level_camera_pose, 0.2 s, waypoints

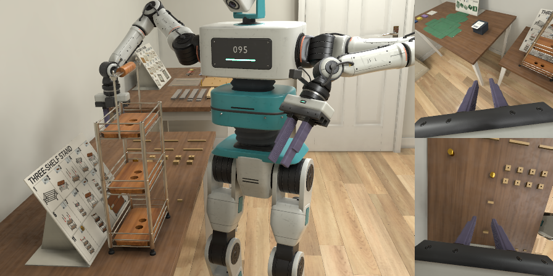R -386 541 1763, 0 100 0, 99 0 -11, 44. L 162 408 1066, -52 77 -38, -60 0 80, 32. Base. Camera 729, -1 31 95, 100 4 0
R403635691500600500599500489044 L541602517448577462440500580032 B500500500

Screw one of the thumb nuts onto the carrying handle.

R405642700500600500599500489044
